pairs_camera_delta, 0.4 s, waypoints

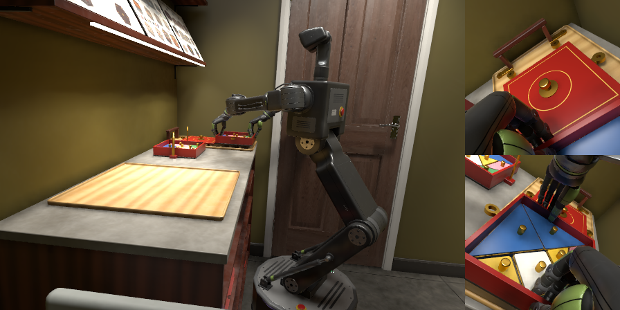R 130 -116 1787, -13 99 11, -98 -15 15, 1, tips 16 39 124, 23 55 125, 3 55 125, -12 55 122, -27 56 109. L -81 -125 1792, -2 94 33, 98 8 -16, 1, tips 16 -38 124, 22 -54 125, 4 -54 126, -12 -55 121, -27 -54 110. Base. Camera 1196, 4 -98 -22

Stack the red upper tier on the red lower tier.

R: position x=-4 y=+2 z=-21 grip=-1 thumb thumb_x=+3 thumb_y=+31 thumb_z=-15 index index_x=-3 index_y=-16 index_z=-8 middle middle_x=+1 middle_y=-7 middle_z=-4 ring ring_x=+0 ring_y=-6 ring_z=-3 little little_x=+0 little_y=-2 little_z=+0 | L: position x=-3 y=+1 z=-22 rotation rx=-0.2 ry=-0.6 rz=-0.1 grip=-1 thumb thumb_x=+5 thumb_y=-31 thumb_z=-15 index index_x=-2 index_y=+15 index_z=-7 middle middle_x=+1 middle_y=+9 middle_z=-4 ring ring_x=+1 ring_y=+4 ring_z=-2 little little_x=+1 little_y=+3 little_z=-1 | base forward=+0 left=+0 turn_left=+0.0
